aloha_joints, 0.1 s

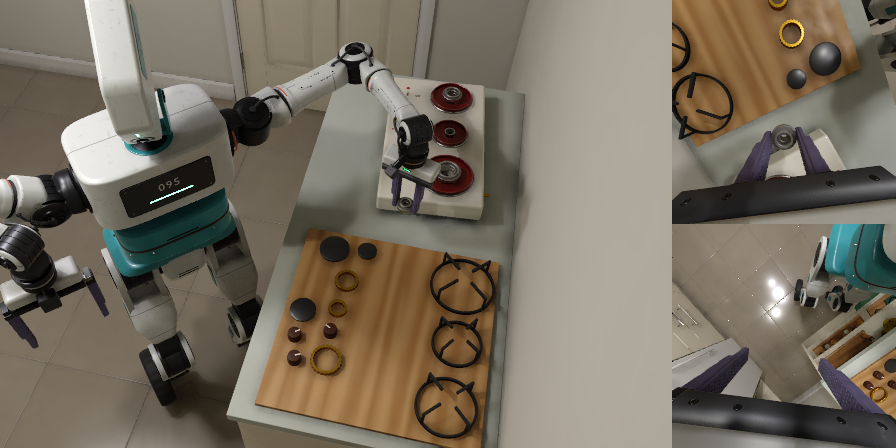R joints -6 130 30 117 -45 89 -141, 330 -292 283, 0 0 -100, 0 100 0, 128. L joints 72 101 -64 109 -84 97 -51, 311 520 130, 0 -1 -100, -87 -50 0, 43. Torso joints 355. Base. Camera 1138 -163 1452, -52 30 -80, 50 87 0
[1.265, 1.760, -1.122, 1.899, -1.462, 1.690, -0.893, 0.34, -0.106, 2.273, 0.532, 2.034, -0.786, 1.547, -2.454, 1.00, 0.355, 0.000, 0.000, 0.000]

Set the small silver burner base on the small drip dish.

[1.296, 1.860, -1.164, 1.841, -1.462, 1.689, -0.971, 0.27, -0.105, 2.273, 0.532, 2.034, -0.786, 1.547, -2.454, 1.00, 0.355, 0.000, 0.000, 0.000]
